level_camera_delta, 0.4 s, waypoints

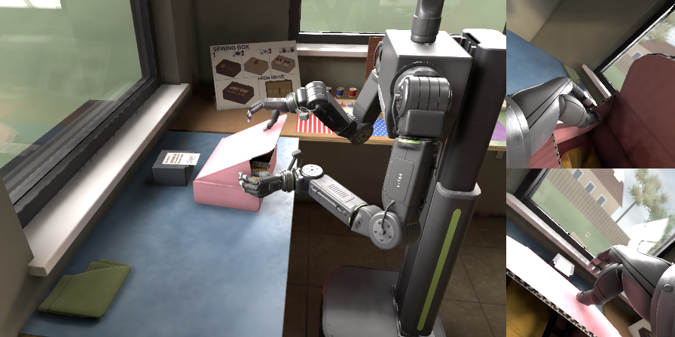R 9 543 1154, -54 84 8, -83 -54 12, 43, tips 12 11 104, 18 67 105, 3 66 105, -11 67 102, -23 69 91. L -38 628 981, -86 0 50, 50 0 86, 2, tips 13 -29 105, 18 -42 105, 4 -44 104, -11 -42 102, -23 -40 92. Base. Camera 753, -1 52 85, 100 1 0

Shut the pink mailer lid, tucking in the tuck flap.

R500500500500500500502t499498500i500500500m500500500r500500500 L500500500500500500506t500503500i500497500m500496500r500497500l500496500 B500500500
